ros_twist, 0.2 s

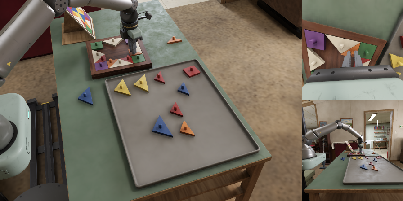R 599 369 50, 0 0 -100, 27 -96 0, 11. Base. Camera 395 -687 800, 18 68 -71, 95 -29 -5

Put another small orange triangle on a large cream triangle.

twist: {linear: {x: 0.008, y: -0.004, z: -0.013}, angular: {x: 0.00, y: 0.00, z: 0.00}}
gripper: {position: 0.000}
cmd_vel: {linear: {x: 0.000, y: 0.000}, angular: {z: 0.00}}
